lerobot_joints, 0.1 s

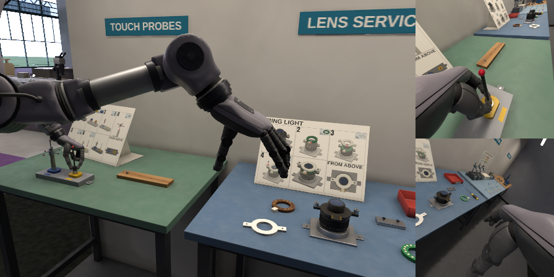R joints 18 18 88 4 -68 25, 585 -427 1204, 7 3 -100, 91 -41 5, 96, tips 15 -12 123, 26 105 124, 5 106 125, -16 106 122, -40 102 103. L joints -39 28 92 66 -22 -13, 180 362 943, -3 -42 -91, -98 -16 11, 2, tips 14 -35 124, 22 -59 125, 5 -43 72, -11 -40 64, -27 -38 57. Torso joints 799. Base. Camera 348 -873 1399, 31 91 -28, 95 -32 2
{"right_j1.pos": 18.2, "right_j2.pos": 17.9, "right_j3.pos": 87.9, "right_j4.pos": 4.0, "right_j5.pos": -68.5, "right_j6.pos": 25.4, "right_grip.pos": 100, "right_thumb_x.pos": 15.0, "right_thumb_y.pos": -12.0, "right_thumb_z.pos": 123.1, "right_index_x.pos": 25.9, "right_index_y.pos": 105.4, "right_index_z.pos": 124.4, "right_middle_x.pos": 5.0, "right_middle_y.pos": 106.3, "right_middle_z.pos": 125.3, "right_ring_x.pos": -16.1, "right_ring_y.pos": 106.2, "right_ring_z.pos": 121.7, "right_little_x.pos": -39.7, "right_little_y.pos": 102.0, "right_little_z.pos": 103.2, "left_j1.pos": -38.7, "left_j2.pos": 27.6, "left_j3.pos": 91.9, "left_j4.pos": 65.9, "left_j5.pos": -21.7, "left_j6.pos": -13.1, "left_grip.pos": 2, "left_thumb_x.pos": 13.8, "left_thumb_y.pos": -34.9, "left_thumb_z.pos": 124.2, "left_index_x.pos": 21.6, "left_index_y.pos": -59.5, "left_index_z.pos": 125.0, "left_middle_x.pos": 5.0, "left_middle_y.pos": -43.4, "left_middle_z.pos": 72.0, "left_ring_x.pos": -11.3, "left_ring_y.pos": -40.1, "left_ring_z.pos": 64.1, "left_little_x.pos": -27.1, "left_little_y.pos": -37.6, "left_little_z.pos": 57.1, "t1.pos": 798.8, "forward.pos": 0.0, "left.pos": 0.0, "turn_left.pos": 0.0}

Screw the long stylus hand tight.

{"right_j1.pos": 18.2, "right_j2.pos": 17.9, "right_j3.pos": 87.9, "right_j4.pos": 4.0, "right_j5.pos": -68.5, "right_j6.pos": 25.4, "right_grip.pos": 100, "right_thumb_x.pos": 15.0, "right_thumb_y.pos": -12.0, "right_thumb_z.pos": 123.1, "right_index_x.pos": 25.9, "right_index_y.pos": 105.4, "right_index_z.pos": 124.4, "right_middle_x.pos": 5.0, "right_middle_y.pos": 106.3, "right_middle_z.pos": 125.3, "right_ring_x.pos": -16.1, "right_ring_y.pos": 106.2, "right_ring_z.pos": 121.8, "right_little_x.pos": -39.7, "right_little_y.pos": 102.0, "right_little_z.pos": 103.2, "left_j1.pos": -38.5, "left_j2.pos": 27.9, "left_j3.pos": 91.8, "left_j4.pos": 66.7, "left_j5.pos": -22.1, "left_j6.pos": -14.2, "left_grip.pos": 0, "left_thumb_x.pos": 16.0, "left_thumb_y.pos": -48.2, "left_thumb_z.pos": 120.0, "left_index_x.pos": 20.6, "left_index_y.pos": -47.9, "left_index_z.pos": 120.3, "left_middle_x.pos": 5.0, "left_middle_y.pos": -43.4, "left_middle_z.pos": 69.1, "left_ring_x.pos": -11.3, "left_ring_y.pos": -40.0, "left_ring_z.pos": 61.2, "left_little_x.pos": -27.0, "left_little_y.pos": -37.6, "left_little_z.pos": 56.1, "t1.pos": 798.8, "forward.pos": 0.1, "left.pos": 0.0, "turn_left.pos": 0.0}
